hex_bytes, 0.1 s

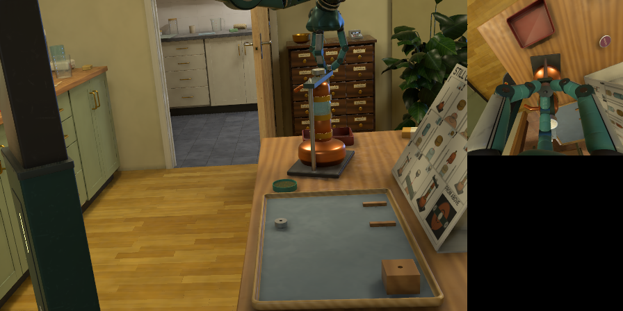R 231 227 1448, 0 100 0, 51 0 -86, 19, tips 0 -17 152, 16 9 152, -16 9 152. Base. Camera 484, -3 30 95, 100 9 0

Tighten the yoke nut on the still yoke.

80080080080080C9A9F85800800800800800800800800800800800800
